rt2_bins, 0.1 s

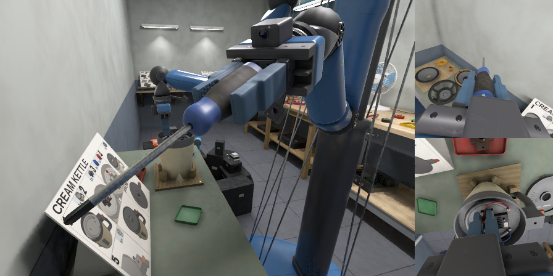R 554 -127 216, -5 1 -100, 15 -99 -2, 11. L 444 542 470, 71 64 -31, 67 -74 0, 33. Base. Camera 480 739 507, -10 -93 -35, -99 11 1

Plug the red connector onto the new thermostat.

0 128 128 128 129 129 131 255 128 128 128 128 128 128 254 128 128 128
